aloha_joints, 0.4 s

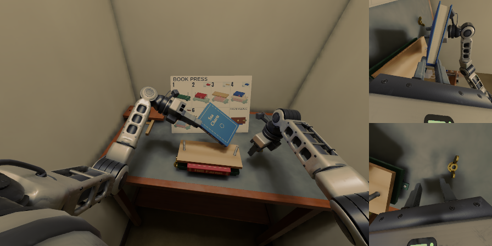R joints 60 -1 -40 38 39 -81 -29, 606 -63 59, 12 15 -98, 80 -60 0, 44. L joints 30 18 6 82 79 -98 -3, 514 181 191, 18 -89 -43, -36 -47 81, 22. Torso joints 439. Base. Head 26 40. Camera 117 38 543, 69 34 -64, 44 -90 0
[0.529, 0.318, 0.107, 1.435, 1.386, -1.711, -0.052, 0.20, 1.044, -0.019, -0.702, 0.662, 0.676, -1.414, -0.504, 0.40, 0.439, 0.000, 0.000, 0.000, 0.459, 0.694]

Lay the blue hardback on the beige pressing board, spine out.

[0.247, 0.217, 0.259, 1.629, 1.474, -1.609, 0.074, 0.00, 1.043, -0.018, -0.702, 0.666, 0.675, -1.415, -0.502, 0.40, 0.439, 0.000, 0.000, -0.001, 0.459, 0.693]
